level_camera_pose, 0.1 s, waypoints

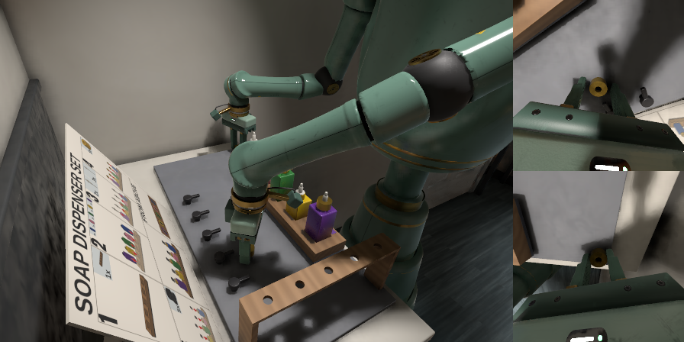R -41 467 872, 0 100 0, -75 0 66, 29. L 3 467 424, 0 100 0, -19 0 -98, 45. Base. Camera 493, 2 54 84, 100 -4 0
R490617468500600500425500566029 L501617356500600500481500402045 B500500500

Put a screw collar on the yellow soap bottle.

R490617468500600500425500566000 L501617356500600500481500402005 B500500499
